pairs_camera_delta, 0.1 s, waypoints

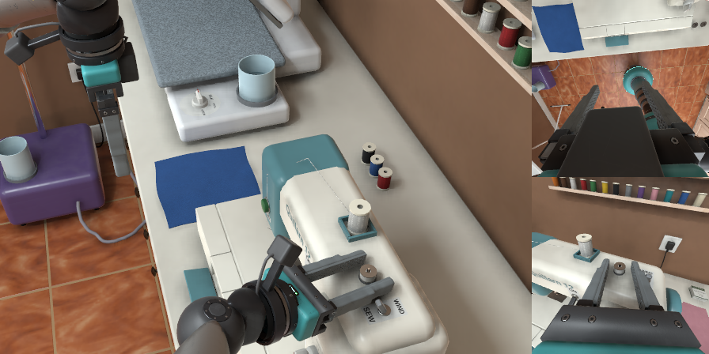R 127 117 790, 80 -18 58, 56 57 -60, 40. L -190 -43 823, 1 72 69, 29 66 -69, 80. Camera 935, -1 -72 -69

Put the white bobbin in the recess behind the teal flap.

R: grip=-40 | L: position x=+0 y=+0 z=-1
